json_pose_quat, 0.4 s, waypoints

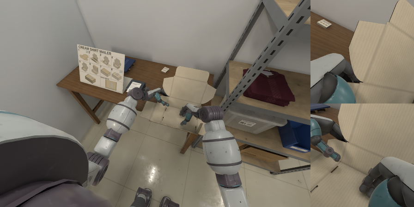R 548 -15 33, -21 32 -93, 97 21 -14, 57, tips 21 19 154, 30 97 155, 6 95 154. L 642 115 54, -5 -87 -49, -98 -4 17, 49, tips 21 -23 153, 30 -93 155, 5 -93 154. Base. Camera 100 24 756, 56 20 -80, 33 -94 0
{"right": {"position": [0.548, -0.015, 0.033], "rotation": [0.184, -0.626, -0.755, -0.058], "gripper": 0.057, "thumb": [0.021, 0.019, 0.154], "index": [0.030, 0.097, 0.155], "middle": [0.006, 0.095, 0.154]}, "left": {"position": [0.642, 0.115, 0.054], "rotation": [0.401, 0.650, -0.567, 0.310], "gripper": 0.049, "thumb": [0.021, -0.023, 0.153], "index": [0.030, -0.093, 0.155], "middle": [0.005, -0.093, 0.154]}, "base": [0.000, 0.000, 0.000]}

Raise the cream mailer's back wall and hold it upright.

{"right": {"position": [0.543, -0.013, 0.022], "rotation": [0.197, -0.627, -0.752, -0.048], "gripper": 0.059, "middle": [0.004, 0.102, 0.157]}, "left": {"position": [0.628, 0.116, 0.039], "rotation": [0.305, 0.603, -0.623, 0.394], "thumb": [0.021, -0.022, 0.153], "index": [0.030, -0.092, 0.155], "middle": [0.006, -0.092, 0.155]}, "base": [0.000, 0.000, 0.001]}
